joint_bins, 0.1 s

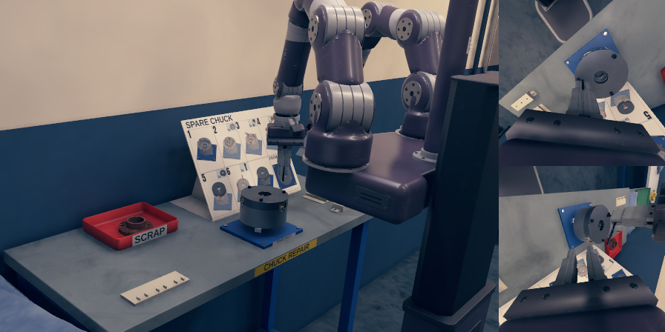R joints 21 25 48 87 53 55 -67, 391 -158 183, -1 71 -71, -1 71 71, 21. L joints -34 28 23 107 6 23 -17, 352 -20 181, -2 -4 -100, 71 70 -4, 4. Torso joints 862. Base. Camera -486 1050 616, 64 -71 -30, -73 -68 7

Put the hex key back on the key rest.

123 123 128 131 131 127 131 58 132 125 129 131 138 127 133 1 128 128 128 128
